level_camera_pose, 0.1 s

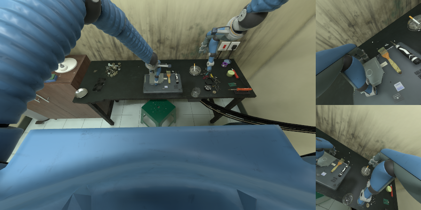R 313 437 616, 0 100 0, -2 0 100, 154, tips 26 -17 196, 37 167 199, 7 168 200, -22 168 194. L -14 690 708, 0 100 -3, -1 -3 -100, 128, tips 26 3 198, 42 -153 200, 11 -149 199, -18 -65 106. Camera 1486, 0 86 51, 100 0 0
R578609404500600500498500600154t500500500i500500500m500500500r500500500 L496673427500600497499497400128t500500500i500500500m500500500r500500500

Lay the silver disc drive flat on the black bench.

L496673427500600497499497400111t500495501i500502500m500503500r500500495
